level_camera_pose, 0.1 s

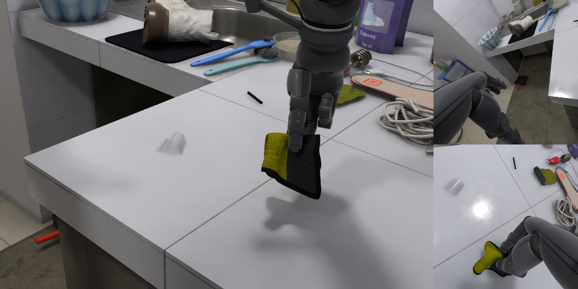R 120 318 598, -15 86 -48, 27 50 82, 7, tips 16 27 124, 24 51 125, 6 52 124, -14 43 56. L -380 223 617, 0 100 0, 7 0 -100, 96, tips 17 13 122, 29 -106 123, 6 -107 125, -18 -107 121. Camera 409, 2 48 88, 100 -4 0
R530580400485586452527550582007t500500500i500500500m500500500r500500500 L405556404500600500507500400096t500500500i500500500m500500500r500500500

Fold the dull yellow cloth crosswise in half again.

R530582400479574437524567571000t502516496i499492497m500497499
